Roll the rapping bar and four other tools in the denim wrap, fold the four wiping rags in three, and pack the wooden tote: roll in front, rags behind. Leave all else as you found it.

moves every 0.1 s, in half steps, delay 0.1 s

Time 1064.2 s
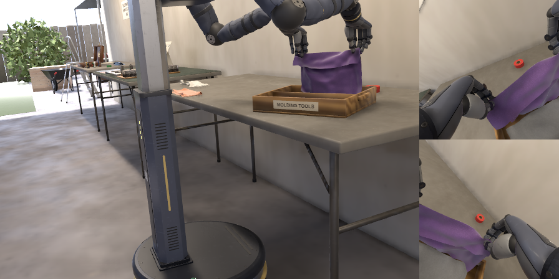C515 R627527626506598517564483575000t516544622i521558625m504556625r488553622l473554609e553493545 L587530658517598509437518425000t515456622i521443626m504446624r488449622l473448609e505503688

R491522487 L498526494
R487522483 L493526490
R485522481 L489524487
R483522481500500502500 L485522483498500502500
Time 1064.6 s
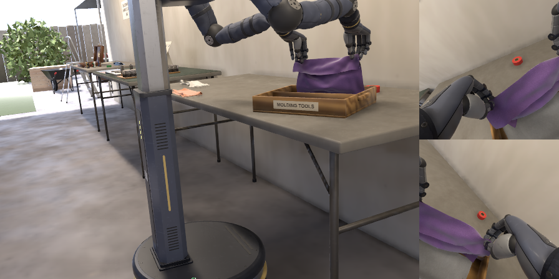C515 R625532623506598517564483575000t516544622i521558625m504556625r488553622l473554609e550494543 L587535656517598509437518425000t515456622i521443626m504446624r488449622l473448609e503504687

R480524479498500502500 L482524479
R478526478 L480526477
R478526476498500502500 L480526477498500500500
R478526476498500502500 L480526475498500502500e491504491
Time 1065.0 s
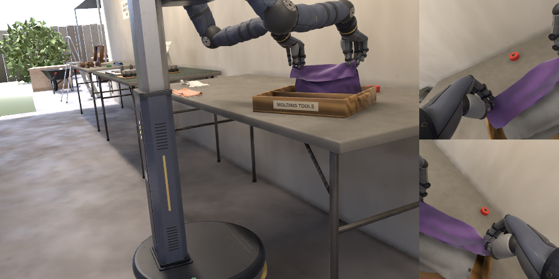C515 R621538619505599516564484575000t516544622i521558625m504556625r488553622l473554609e546495539 L583541652516598508436516425000t515456622i521443626m504446624r488449622l473448609e501506685

R476526474498500502500 L478528474498500502500
R478528474498500502500 L478528476496500502500
R478528474498500502500 L478528476
R478530474496500502500 L476528476498500502500
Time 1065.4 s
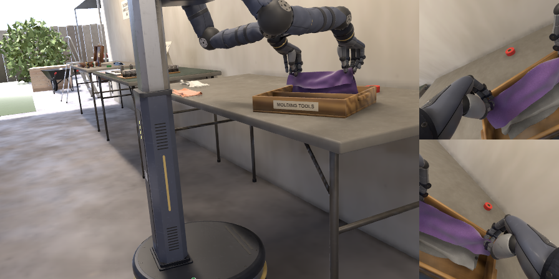C515 R616543613504599515564486576000t516544622i521558625m504556625r488553622l473554609e542495534 L579546647514599506436514424000t515456622i521443626m504446624r488449622l473448609e498507682

R478528474 L476526474498500502500
R478528474498500502500 L478524472496500502500
R480526475498500502500 L478526472
R485524481498500502500 L480524477498500502500
